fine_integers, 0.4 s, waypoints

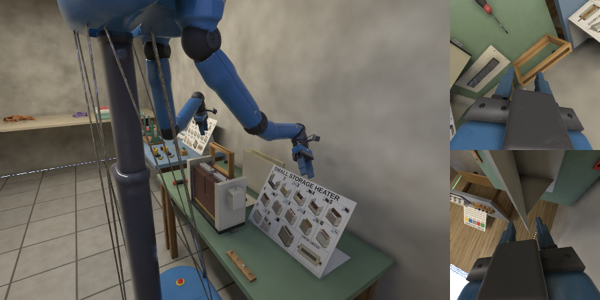R 548 -265 283, -35 -66 -66, 88 0 -47, 44. L 407 440 336, 25 16 -96, 71 64 29, 46. Base. Camera -244 -877 708, 49 81 -32, 85 -52 0
54810,-26546,28325,17333,20984,-11984,4400,40655,43952,33605,12136,26988,3780,4638,0,0,0

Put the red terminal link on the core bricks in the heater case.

54645,-26252,28255,16999,21186,-12346,4399,40601,43916,33642,12135,26984,3776,4638,-8,10,3
